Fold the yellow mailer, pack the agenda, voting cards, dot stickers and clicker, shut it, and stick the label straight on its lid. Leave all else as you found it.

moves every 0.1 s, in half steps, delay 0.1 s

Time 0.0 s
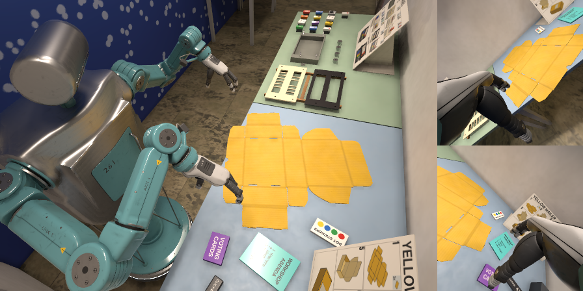C549 R483645339500600500593500464096t515488623i521606624m504606625e427622288 L485653467500600500407500536096t515512623i521394624m504394625e419654503

hold
B500504500
B500513499
B499525498
B499538497
B499548496
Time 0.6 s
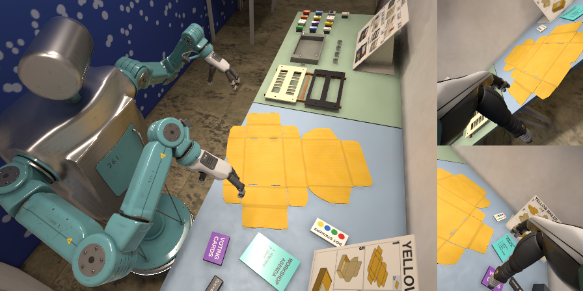C549 R486645347500600500593500463096t515488623i521606624m504606625e430623297 L489653475500600500407500536096t515512623i521394624m504394625e423654512

B499555495
B499560494
B499563494
B499562495
B499558495
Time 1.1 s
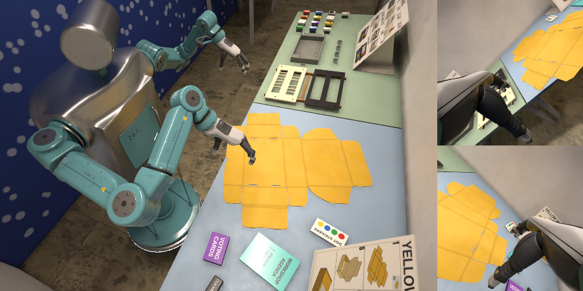C549 R495645373500600500592500462096t515488623i521606624m504606625e437622320 L501654501500600500408500538096t515512623i521394624m504394625e434654536

B499552495
B499544496
B499533497
B500521498
B500509499
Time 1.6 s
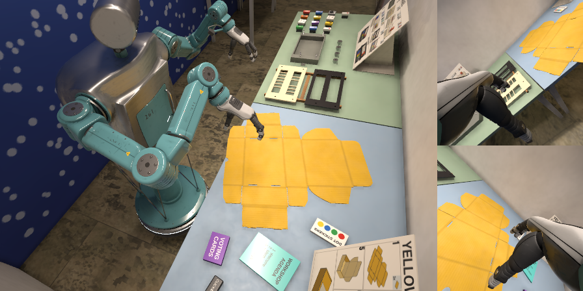C549 R504645394500600500592500460096t515488623i521606624m504606625e445622344 L511654522500600500408500540096t515512623i521394624m504394625e445654560

hold
hold
hold
hold
hold
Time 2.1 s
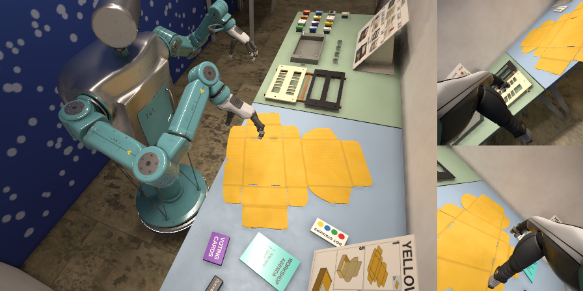C549 R504645395500600500592500460096t515488623i521606624m504606625e446622346 L511654523500600500408500540096t515512623i521394624m504394625e446654562

hold
R510516499500498500500e499496496
R524534499500494500500e495494493
R541552495500490500500
R550564490500488500500
R553576493500486500500
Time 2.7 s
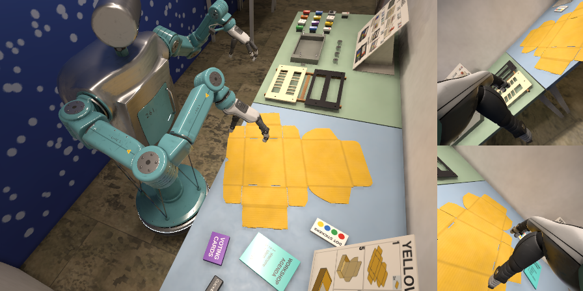C549 R510653394500600500594500465096t515488623i521606624m504606625e445624346 L511653523500600500408500540096t515512623i521394624m504394625e446654562

R555576495500486498500
R555576497500486498500
R555576497500486498500e506526517
R555578497500486498500
R553578497500486498500
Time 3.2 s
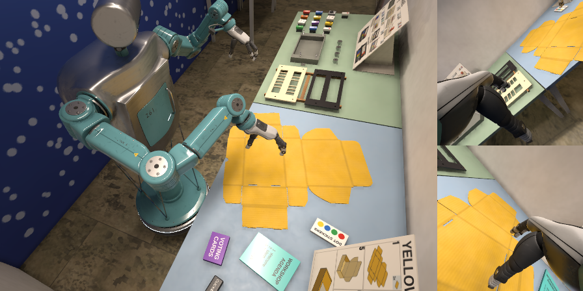C549 R524672393500600500597500477096t515488623i521606624m504606625e447632350 L511654523500600500408500540096t515512623i521394624m504394625e446654562

R549580496500486500500
R545580496500488500500
R536568499500490498500
R526548501500492498500
R514524502
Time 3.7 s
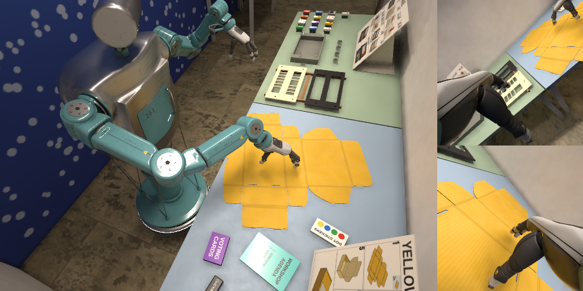C549 R535690392499600499599501487096t515488623i521606624m504606625e449638357 L511654523500600500408500540096t515512623i521394624m504394625e446654562

hold
hold
R500500500
R500502500
R500504500
R498508500
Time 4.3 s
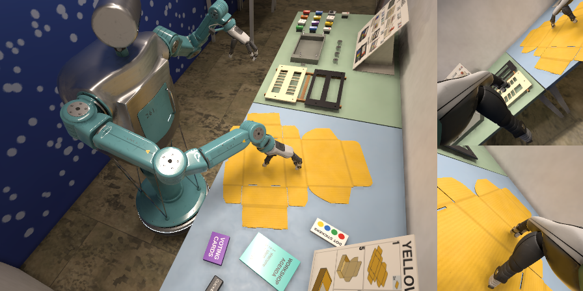C549 R537694392500600500599500489096t515488623i521606624m504606625e449640359 L511653523500600500408500540096t515512623i521394624m504394625e446654562

R498510500
R500510500
R500508500
R500508500
R498510500
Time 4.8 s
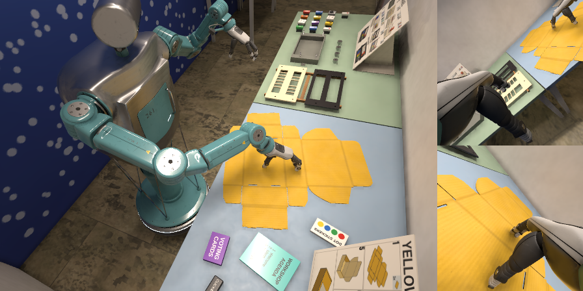C549 R537696392500600500599500489096t515488623i521606624m504606625e449641359 L511654523500600500408500540096t515512623i521394624m504394625e446654562

R498510500
R498510500
R500500500
hold
hold
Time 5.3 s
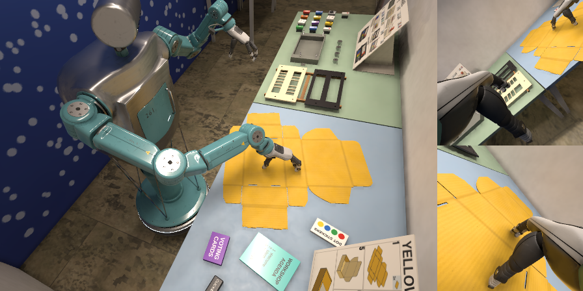C549 R537697392501600499599499489096t515488623i521606624m504607625e448642359 L511653523500600500408500540096t515512623i521394624m504394625e446654562

hold
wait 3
R498504498502500498500
hold
R498506500500500498500
R500506500
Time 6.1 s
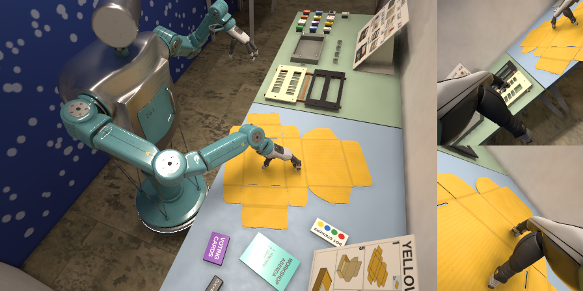C549 R537697392501600500599499489096t515488623i521606624m504607625e448642359 L511653523500600500408500540096t515512623i521394624m504394625e446654562

R500506500m500499501
R498506500
R494508501502502502500
R488508502502504502500
R481508504500506502500
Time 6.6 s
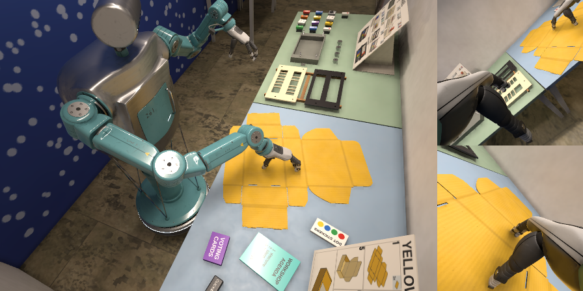C549 R536697392502600500599498488096t515488623i521606624m504608625e447642358 L511653523500600500408500540096t515512623i521394624m504394625e446654562

R475508505500506502500m500496501
R473508507499506504500
R473508507501506504500m500495501
R475510507502508502500t501499500
R475510505500508502500m500494501
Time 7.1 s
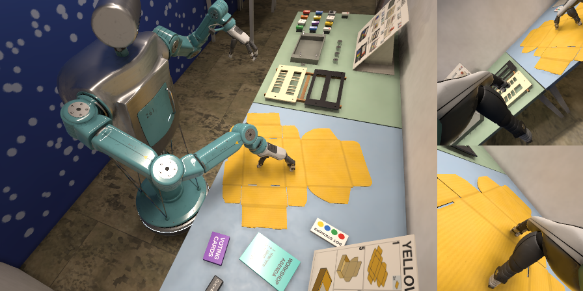C549 R531697394502600500599498483096t515488623i521606624m504609625e445644356 L511653523500600500408500540096t515512623i521394624m504394625e446654562

R473508507500508502500m500494501
R473510507501508504500
R473510507501506504500m500495501
R473510505499506504500
R473510505500508502500m500494501
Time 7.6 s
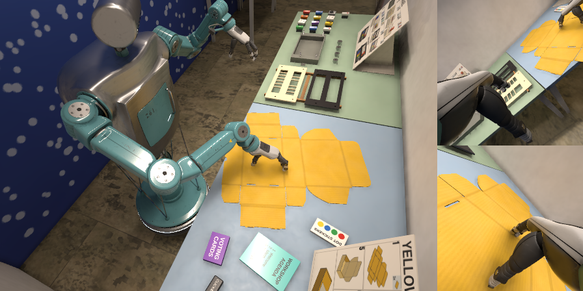C549 R525697395503600500597498477096t515488623i521606624m504608625e443646354 L511653523500600500408500540096t515512623i521394624m504394625e446654562

R473508507502508502500t501499500
R473508507501508504500
R473510507499508504500
R473510507499506504500t500499500m499495501
R473510507501506504500
